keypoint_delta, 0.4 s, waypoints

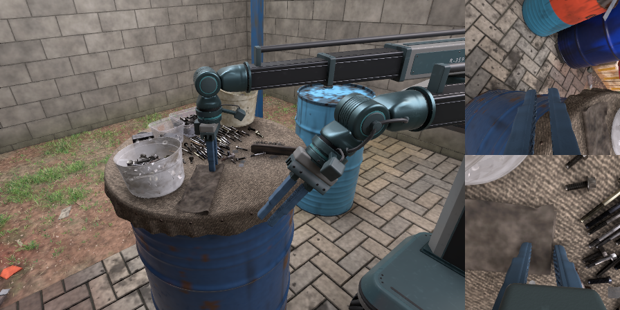R -76 425 697, -1 100 0, 14 0 99, 25. L 50 367 406, -64 76 -13, -77 -61 19, 13. Camera 439, -2 50 87, 100 5 0

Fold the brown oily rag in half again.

R507501494504500514501499491 L499500498501502504502501504
